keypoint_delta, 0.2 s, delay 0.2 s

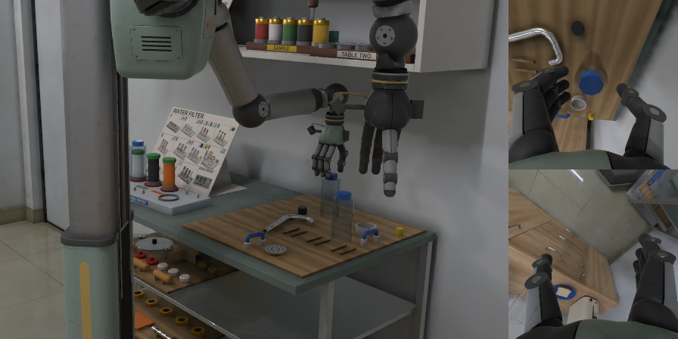R 225 251 1021, 0 100 0, 4 0 100, 126, tips 0 -75 145, 23 74 147, 0 74 147, -23 74 147. L 256 451 1891, 0 100 0, 69 0 72, 74, tips 0 46 145, 23 -44 146, 0 -45 147, -23 -44 146. Base. Camera 614, 1 23 97, 100 -2 0

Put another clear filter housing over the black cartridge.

R500500500i500500500m500500500r500500500 L500525500504499503498499496t500500500i500500500m500500500r500500500 B500500500
